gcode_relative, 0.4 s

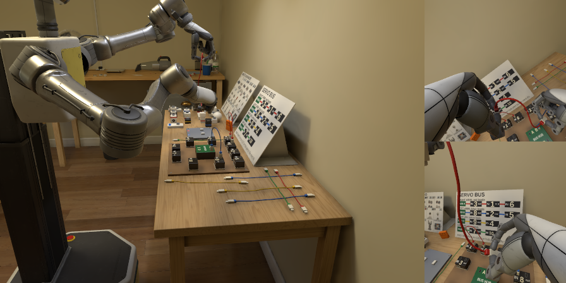R 597 -30 993, -1 65 -76, 100 0 -1, 0, tips 18 39 122, 26 61 123, 7 49 68, -11 46 60. L 598 42 1173, 0 0 -100, -100 0 0, 0, tips 18 -39 122, 19 -62 123, 7 -48 68, -11 -47 60. Base. Camera 488 -1171 1285, 12 93 -35, 99 -12 1

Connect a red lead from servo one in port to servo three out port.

T1 G91 G1 X0.2 Y2.4 Z-3.5 A0.0 B0.1 C-0.4 S1.9
T1 M100 (thumb) 1.0 -11.2 4.1
T1 M100 (index) -1.8 10.6 5.0
T2 G91 G1 X0.4 Y-1.4 Z2.8 A0.2 B0.1 C-0.1 S0.0
